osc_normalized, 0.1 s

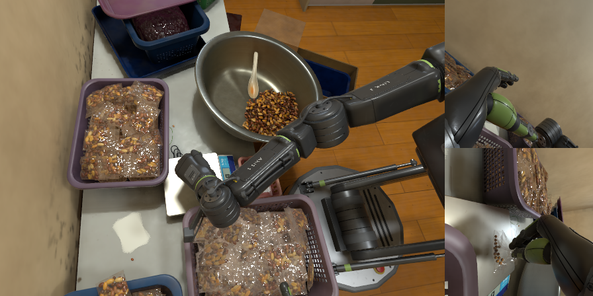R 609 -161 87, -30 -42 -86, 74 -67 7, 0, tips 13 42 126, 25 51 126, 8 49 127, -10 43 56, -22 42 51. L 538 165 275, 40 -91 13, -87 -42 -26, 96, tips 15 12 123, 21 -106 124, 4 -106 125, -13 -107 122, -28 -104 102. Camera 642 83 768, -15 -40 -90, -98 14 10

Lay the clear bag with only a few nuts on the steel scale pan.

[0.005, 0.017, -0.043, 0.000, 0.000, 0.000, 0.99, 0.000, 0.000, 0.000, 0.000, 0.000, 0.000, 0.000, 0.000, 0.000, 0.000, 0.000, 0.000, 0.000, 0.000, 0.000, 0.000, 0.000, 0.000, 0.000, 0.000, 0.000, -1.00, 0.000, 0.000, 0.000, 0.000, 0.000, 0.000, 0.000, 0.000, 0.000, 0.000, 0.000, 0.000, 0.000, 0.000, 0.000]
